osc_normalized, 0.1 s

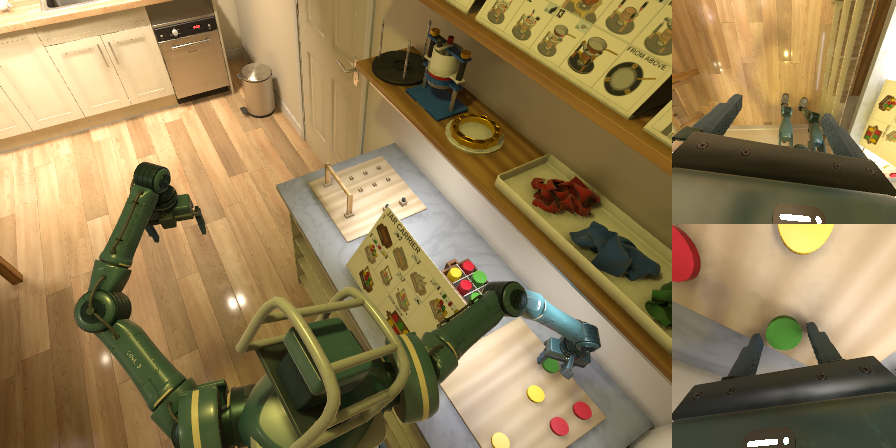R 78 -758 29, 0 0 -100, 51 86 0, 62. L 530 262 418, 0 0 -100, 0 -100 0, 110. Base. Camera -180 13 1274, 60 -15 -79, -23 -97 1

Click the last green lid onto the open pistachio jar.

[0.001, 0.001, -0.007, 0.000, 0.000, 0.000, -0.12, 0.000, 0.000, 0.000, 0.000, 0.000, 0.000, -1.00, 0.000, 0.000, 0.000]
